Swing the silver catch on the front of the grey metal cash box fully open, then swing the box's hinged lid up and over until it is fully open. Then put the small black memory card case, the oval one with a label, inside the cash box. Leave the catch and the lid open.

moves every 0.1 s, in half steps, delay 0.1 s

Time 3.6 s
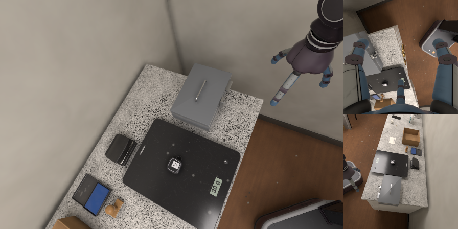C565 R563620321500600500530500405142t500418647i571541647m429541647e574559299

hold
R494500500503512503500t500502501i497499501m503499501
R486500504508530507500t500507502i491495503m509495503
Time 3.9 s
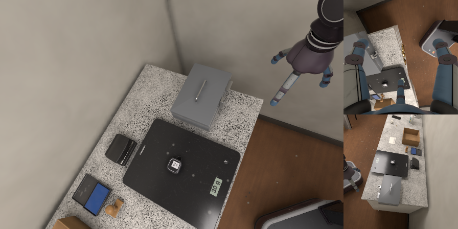C565 R563620321500600500530500405142t500418647i571541647m429541647e574559299

R475498506515552511500t500504500i496498500m504498500
R468496508520570517500t500508502i489493503m511493503
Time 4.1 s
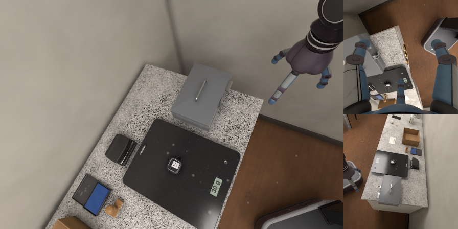C565 R562620322499600502523502403137t500422648i566538648m434538648e574559298

R463494509520580522500t500498499i503501498m497501498
R461492510518584527500t500501499i502501499m498501499
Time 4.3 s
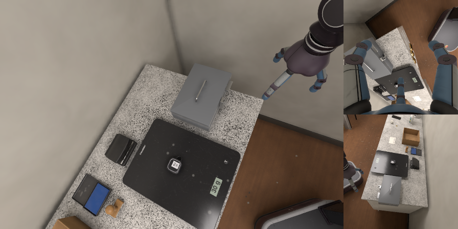C565 R559620323495600508505508400129t500425648i562536649m438536649e573559296

R461488510517584531500t500506501i492495501m508495501
R460486512514584534500t500500499i501501499m499501499
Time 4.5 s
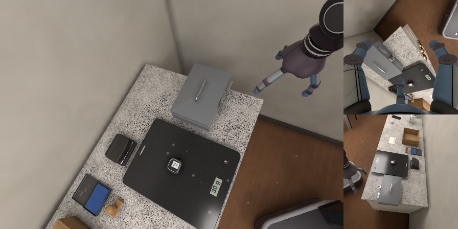C565 R556619324490598516476513404131t500426648i564536648m437536648e573559292

R461484510511584537500t500504499i499500499m501500499
R461482510507582542500i501501498m499501498
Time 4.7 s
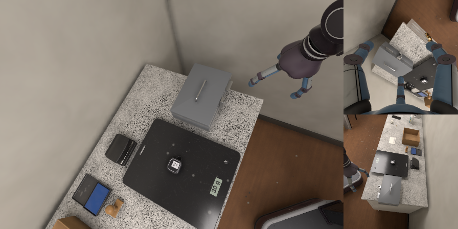C565 R553618325486597521459514410126t500427648i561535649m439535649e573559290

R463478511506582546500
R462476513502580549500t500503500i498499499m502499499
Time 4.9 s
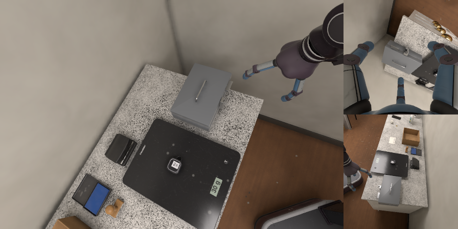C565 R550617326481595526440510421125t500429647i561536647m439536647e573559288

R462474513500578551500t500504500i497498500m503498500
R463472511495574553500t500504500i497498500m503498500
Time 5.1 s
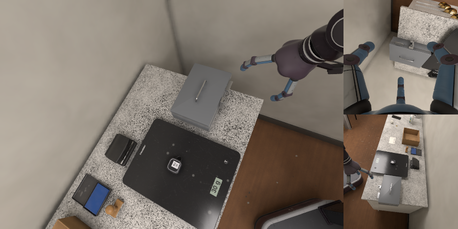C565 R547615327475591532423501436123t500431647i560535647m440535647e574559285

R463470511492572556500i496498500m504498500
R463468511489570559500t500503500i497498500m503498500
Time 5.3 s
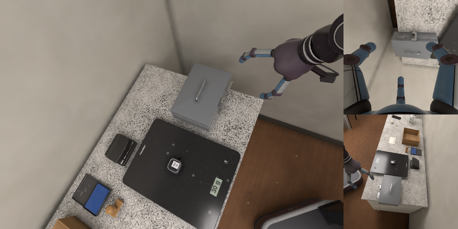C565 R543612328468587537411486456117t500434647i558533647m442533647e575559283

R463466511484568560500t500507500i497498500m503498500
R463464511481566563500t500503500i496498500m504498500
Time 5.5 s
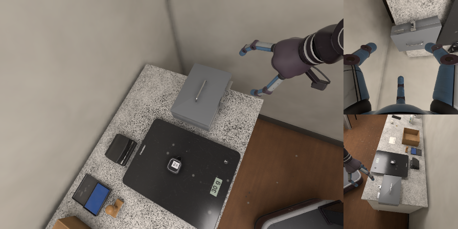C565 R541610329463584540408474469114t500435647i556533647m444533647e575559282

R465462511478564564500t500506500i496498500m504498500
R465460511476562566500t500501500i496498500m504498500
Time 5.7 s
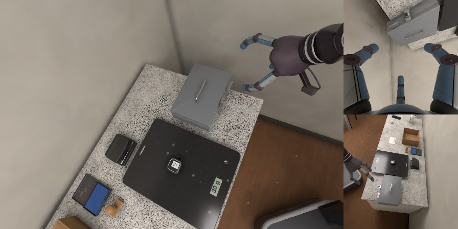C565 R538608330457579543410458487108t500439647i554531647m446531647e576559281

R465458511471558566500t500506500i496498500m504498500
R465458511470554566500t500501500i496498500m504498500
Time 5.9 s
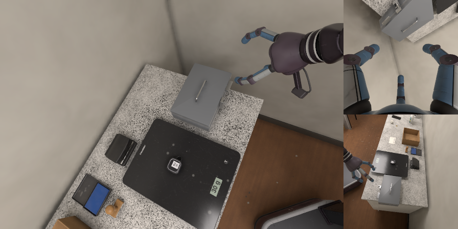C565 R535604331451574546418443505104t500441647i552530647m448530647e576559280

R466460512469546561500t500506500i496498500m504498500
R472464509471538554500t500501500i496497500m504498500
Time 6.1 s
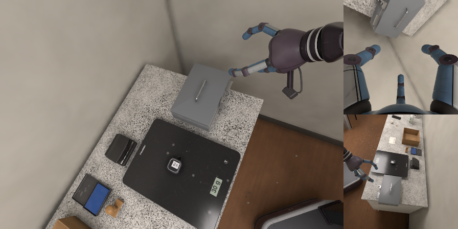C565 R532601331445569547431431521099t500443647i550529647m450529647e577559280

R479474506478526539500t500502500i496497500m504497500
R489484503488516523500t500501500m503498500
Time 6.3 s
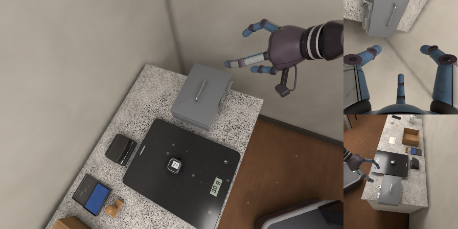C565 R530598332440564548444424533094t500445647i548528647m452528647e577559280

Rt500502500
Rt500503500i494497500m506497500
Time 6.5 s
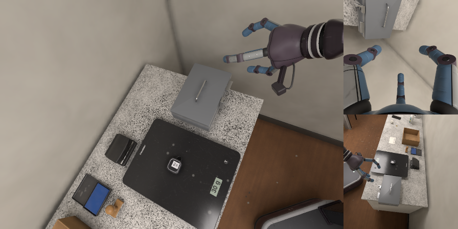C565 R529597333439562548451422538091t500445647i546526647m454527647e578559280

Rt500508500i488493499m512493499
Rt500501500i501500500m499500500
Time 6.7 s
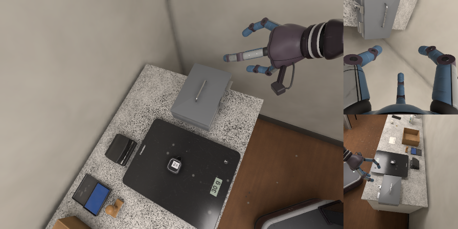C565 R529597333438562549452421539086t500447647i543525647m457525647e578559280

hold
R500502500i507504500m493504500
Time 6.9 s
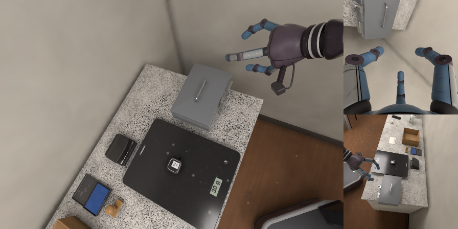C565 R529597333438562549452421539079t500450647i540523647m460523647e578559280

R500510500e499510502
R500522500e499522502
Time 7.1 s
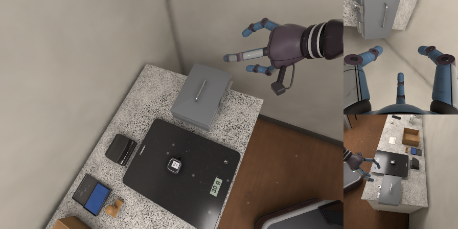C565 R529597332438562549452421538087t500448647i545525647m455526647e578559280

R500536500e499536502
R500552500e499548502
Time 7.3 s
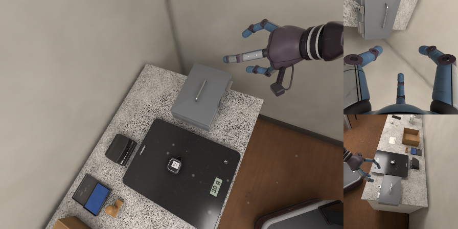C565 R529599333438562549452421538088t500448647i545526647m455526647e578560280

R500564500e497558503
R500576500e494562504
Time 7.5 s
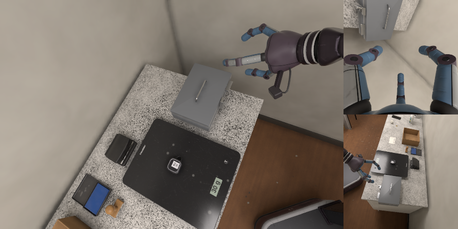C565 R529602333438562549451421538089t500448647i545526647m455526647e578563280

R500576500e494564504
R500576500e496564505
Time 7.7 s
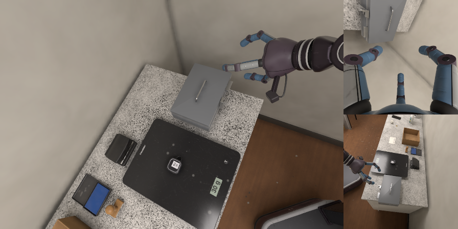C565 R529609333439563548451422539089t500448647i545526647m455526646e577570281

R500572500e497564503
R500570500e499564502
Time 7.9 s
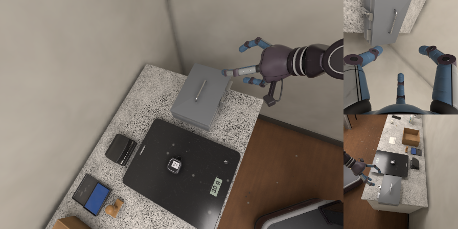C565 R529613333439563548450423539089t500448647i545526647m455526646e577573281

R500572500e497564501
R500570500e499564502
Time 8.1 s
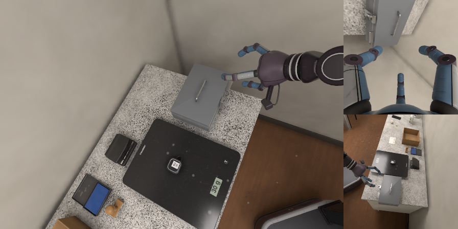C565 R529618333439563548450423539089t500448647i545526647m455526646e577578281

R500570500e499564502
R500568500e499564502
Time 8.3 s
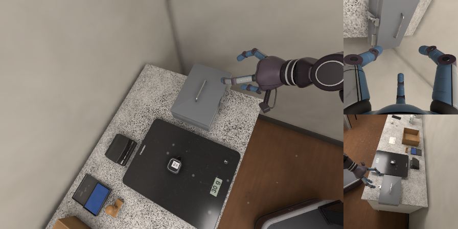C565 R529623333439563548450423539089t500448647i545526647m455526647e577583281

R500570500e499564502
R500568500e499564502
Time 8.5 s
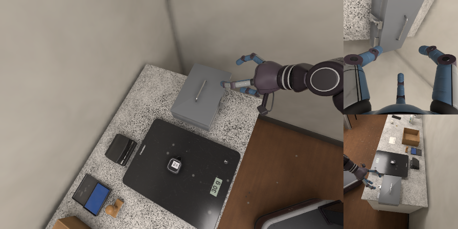C565 R529628333439563548450423539089t500448647i545526647m455526646e577588281

R500570500e499564502
R500570500e497564501
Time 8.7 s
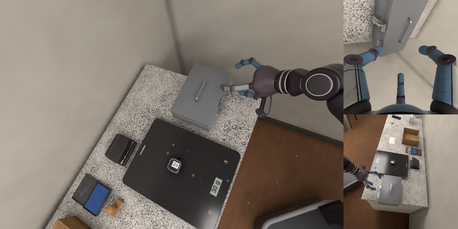C565 R529633333439563548450422539089t500448647i545526647m455526646e577593281

R500570500e497564501
R500572500e497564501
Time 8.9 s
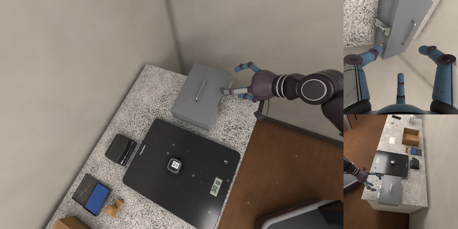C565 R529638333439563548450422539089t500448647i545526647m455526646e577598281

R498568499e499564502
R498562499e503564499
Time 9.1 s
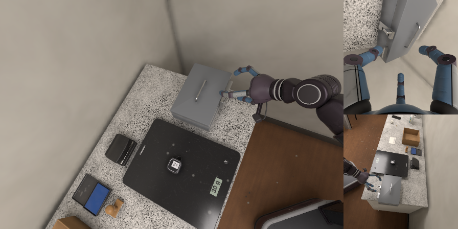C565 R529644333439563548450423539089t500448647i545526647m455526646e577605281

R498550499e503556497
R500534500e503540497
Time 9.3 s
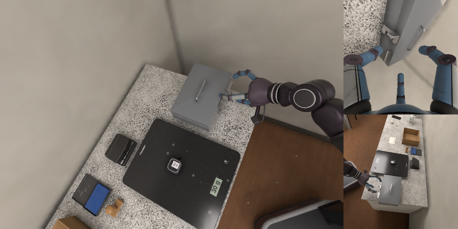C565 R529648333439563548451422539089t500448647i545526647m455526646e577608281

hold
hold
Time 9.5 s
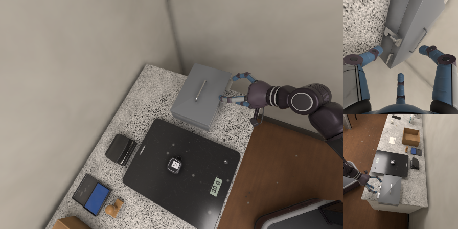C565 R529651333438562549451421538089t500448647i545526647m455526646e578612280

R500502500
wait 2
R484504511499500497500
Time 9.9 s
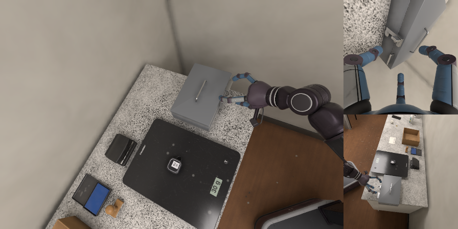C565 R529651333438562549451421538089t500448647i545526647m455526646e578613280

R466506520497500497500
R448508523
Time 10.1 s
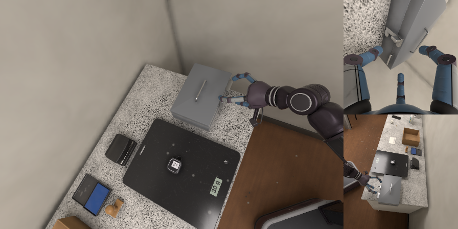C565 R528651333439562549451422539089t500448647i545526647m455526646e577613281

R441508518497498497500
R447506506
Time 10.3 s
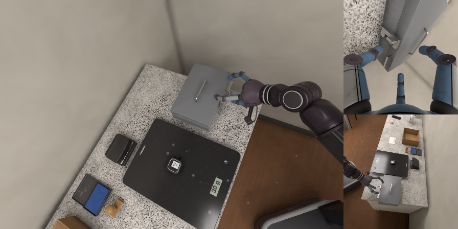C565 R523652335439564548450423540089t500448647i545526647m455526646e572613284

R456504494499500497500
R466504482499500497500
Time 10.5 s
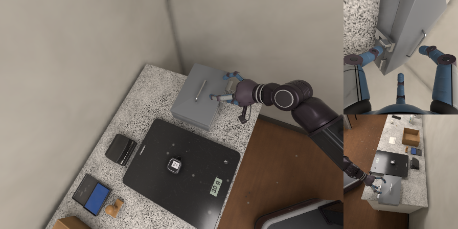C565 R519652335440564547449423540089t500448647i545526647m455526646e568613285

R475506475497500497500
R479510470496500494500
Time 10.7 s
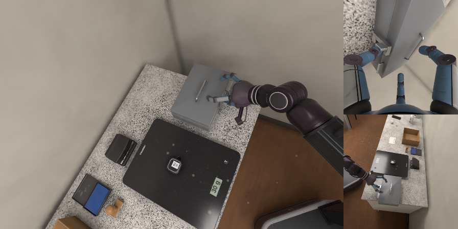C565 R517653335440565547449424540089t500447647i545526647m455526646e567613284

R479514470494500494500
R480518472492500491500t500501500
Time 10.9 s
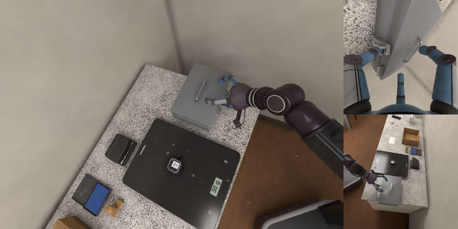C565 R516654332441566546448425541089t500447647i545526647m455526646e565613283

R482522477491500489500
R483526482490500486500
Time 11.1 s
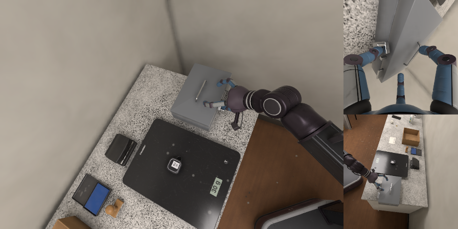C565 R514655330443569545446428542088t500448647i545526647m455526646e562613281

R484526486488500485500
R489520490
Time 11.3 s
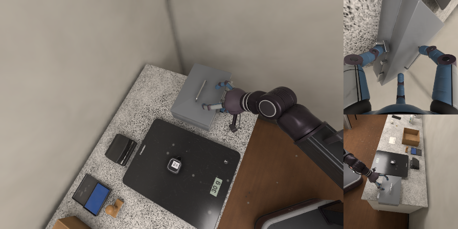C565 R513657329445572543443430544088t500448647i545526647m455526646e561613281

hold
Rt500498500
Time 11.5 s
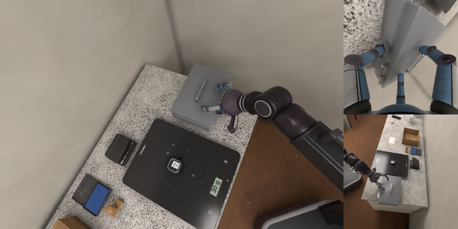C565 R512659328447574541441433546087t500451647i545526647m455526646e558613282

Rt500496500
R496500499t500494500
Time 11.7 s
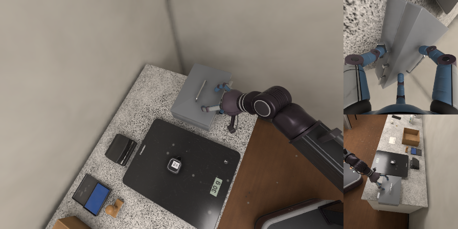C565 R513659328448575541440434546086t500452646i545526647m455526646e558613282

R496500499t500493500
R498498499t500492500
R511490499504502508500t500491500
R527482501507502511500t500491501
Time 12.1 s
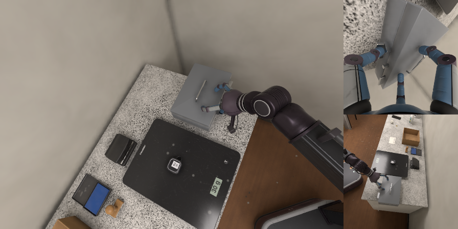C565 R512659328448575541440434546086t500452646i545526647m455526646e558613282

R546480513508502513500t500490501
R558484530
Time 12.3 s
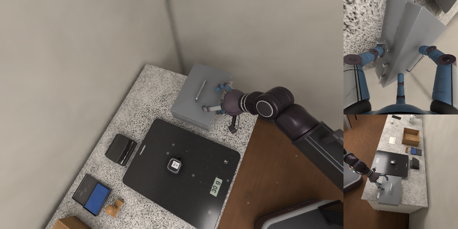C565 R515657328446572543443431544091t500444647i545526647m455526646e562613280

R556494561503500503500t500501500
R548504584499500497500t500504500
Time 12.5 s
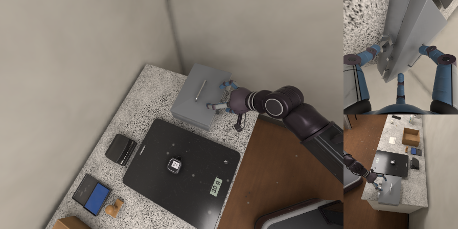C565 R518656330444571544444429544092t500442647i545526646m455526646e564613281

R535510596496500494500t500505500
R525512595494500494500
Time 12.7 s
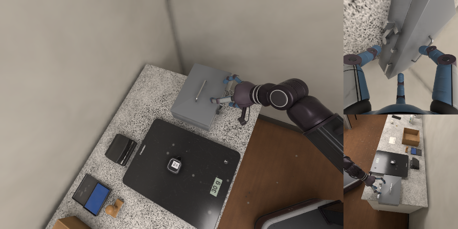C565 R522657336445571543444430544090t500445647i545526646m455526646e568613286

R511510582496500494500
R501506568
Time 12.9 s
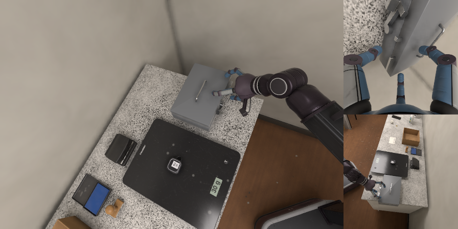C565 R524658344446573542443432545089t500447647i545526646m455526646e569613294

R492500550500500500500
R489492534505500504500
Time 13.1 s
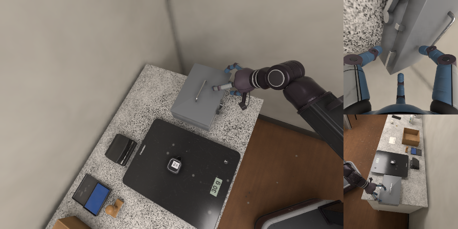C565 R524658349447574542442432546089t500447647i545526647m455526646e568613300

R492482518508500509500
R496474505512500515500
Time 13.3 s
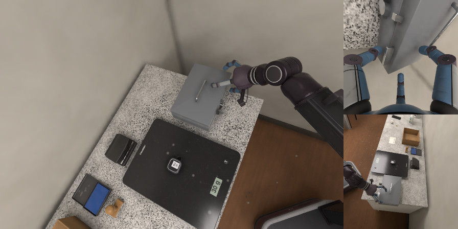C565 R523658352446573542443432545089t500447647i545526647m455526646e567613303

R503468497513498517500
R504462493516498520500
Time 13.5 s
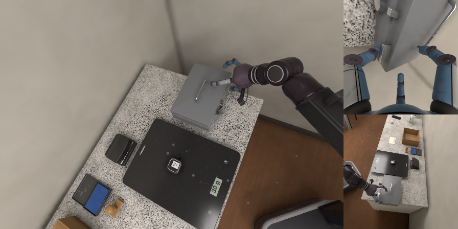C565 R523656352443570544445428543089t500447647i545526646m455526646e568613303

R506450494519498525500t500502500
R506436494523496531500
